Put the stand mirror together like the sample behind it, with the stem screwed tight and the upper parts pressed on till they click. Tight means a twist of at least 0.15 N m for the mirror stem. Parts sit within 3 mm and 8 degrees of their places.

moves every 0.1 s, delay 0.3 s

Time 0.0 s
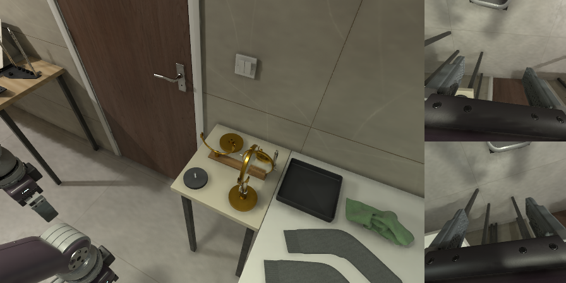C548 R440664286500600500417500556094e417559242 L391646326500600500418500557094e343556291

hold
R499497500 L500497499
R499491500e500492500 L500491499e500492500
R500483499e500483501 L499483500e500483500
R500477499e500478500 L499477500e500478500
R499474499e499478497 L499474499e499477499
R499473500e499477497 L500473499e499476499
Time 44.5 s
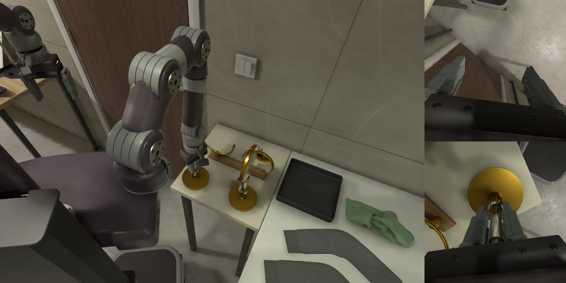C548 R485705400500600500431500427026e487579405 L382621405500600499400500491094e367531347

R500499499500441500500
R500499499501440500500
R500499500501453501500
R500499500500477500500
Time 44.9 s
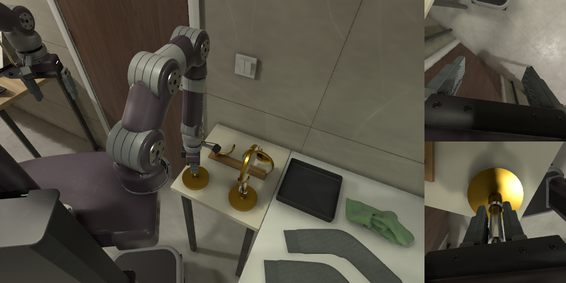C548 R484705400500600499512499401026e487579405 L382621405500600499400500491094e367531347

R499499499500494500500
R499499499
hold
hold
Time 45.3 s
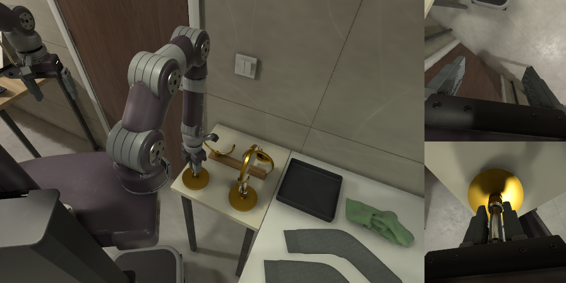C548 R485705400500600500562500421026e487579405 L382621405500600499400500491094e367531347

hold
R499499499500500500474
hold
hold
hold
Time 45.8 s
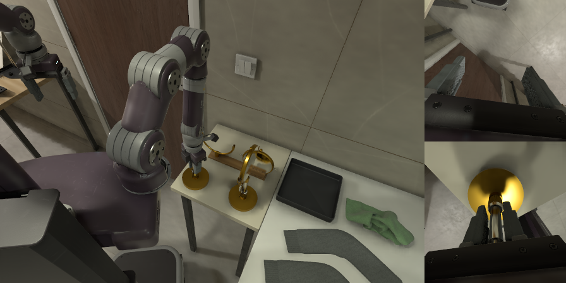C548 R484705400500600500562500421026e487579405 L382621405500600499400500491094e367531347

R500499500500504499500
R500500500500525499500e501501504 Le500501500
R500501500500547499500
R500502500500558499500
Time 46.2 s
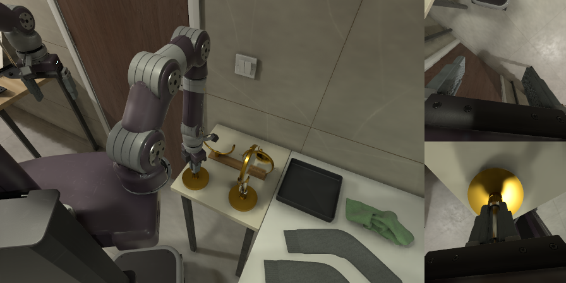C548 R484705400499600500562500421015e487579405 L382621405500600499400500491094e367531347

R499502500499560499500
R499502500499561499500
R500502500499561499500
R500502501499560499500
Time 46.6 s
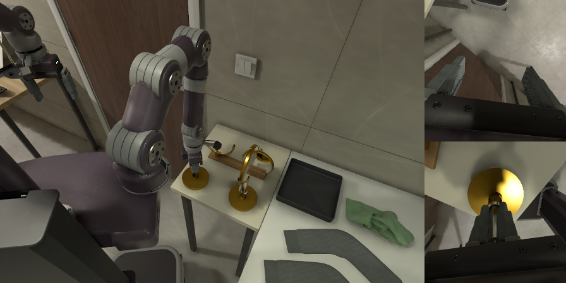C548 R484705400499600500510500400015e488579405 L382621405500600499400500491094e367531347

R500502501498560499500
R500502501498560499500
R500502501499561500500
R500502501499561500500
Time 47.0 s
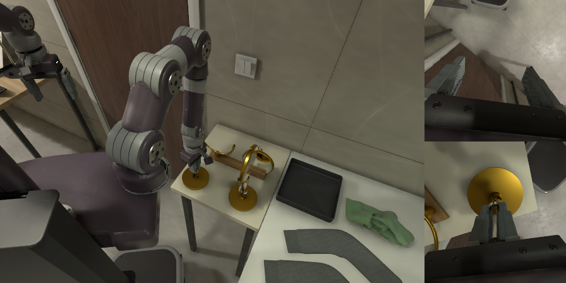C548 R484705400500600501429500430015e488579405 L382621405500600499400500491094e367531347

R500502501499561500500
R500502501499560500500
R501502501499560500500
R501502501499561500500
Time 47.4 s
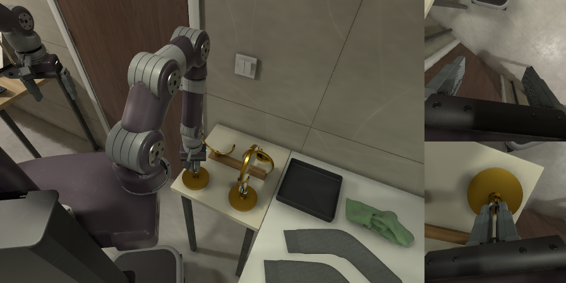C548 R484705400500600501401500511015e487579405 L382621405500600499400500491094e367531347

R501502501499561500500e503503504 Le500501500
R501502501499561500500
R501502500499561500500
R501502500500561500500
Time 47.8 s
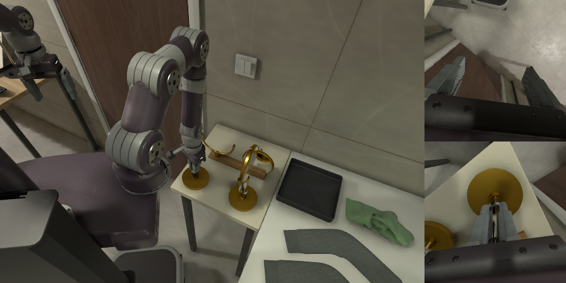C548 R484705400501600501446500584015e487579405 L382621405500600499400500491094e367531347

R501502500500560500500
R501502500500560500500
R501502500500561500500
R501501499500561500500
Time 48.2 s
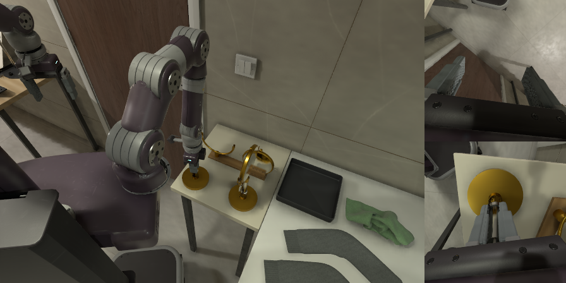C548 R484705400500600500532500595015e487579406 L382621405500600499400500491094e367531347

R501500499500556500500
R501499499499536500500
hold
R500499499500503500500
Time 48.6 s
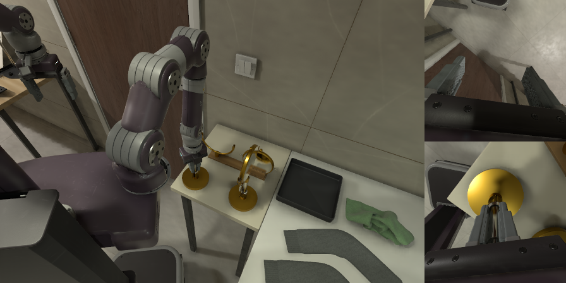C548 R484705400500600500594500535015e487579406 L382621405500600499400500491094e367531347

hold
hold
R500499499500500500515
R500499499500500500511
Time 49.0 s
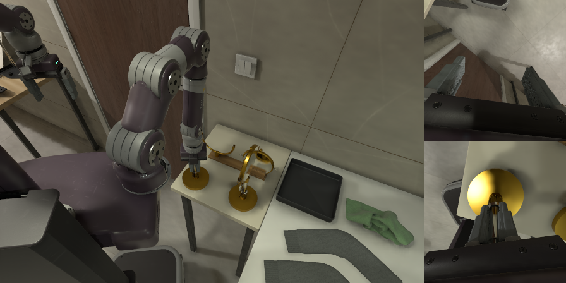C548 R484705400500600500600500504015e487579405 L382621405500600499400500491094e367531347

hold
hold
R499500499499496500500
R499500499500475500500
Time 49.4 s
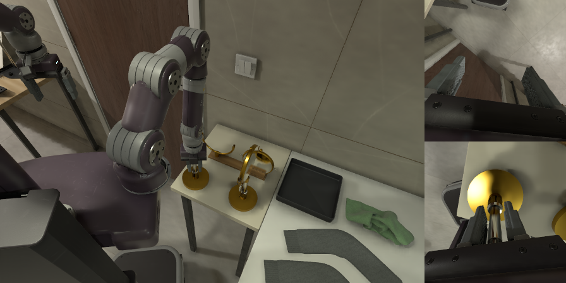C548 R485705400500600500600500503026e487579405 L382621405500600499400500491094e367531347

R499501499500453501500
R500500499500442501500
R500499499500440500500
R500499499501440500500
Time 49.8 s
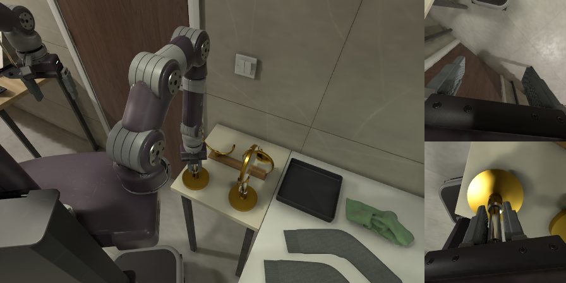C548 R484706400500600500598500518026e487579406 L382621405500600499400500491094e367531347

R499499499501440500500
R499499499500440501500
R499499499500440500500
R500500500500440500500
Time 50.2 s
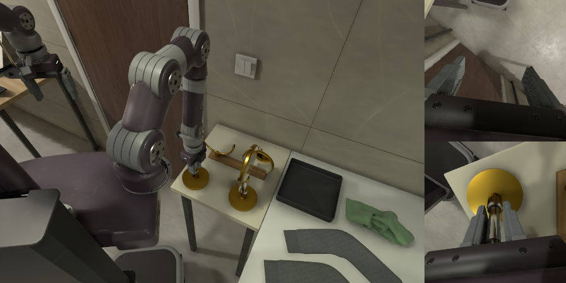C548 R485706400500600500549500587026e487580405 L382621405500600499400500491094e367531347

R500500499500440500500
R500499499500440501500
R499499499500440501500
R499499499500440500500
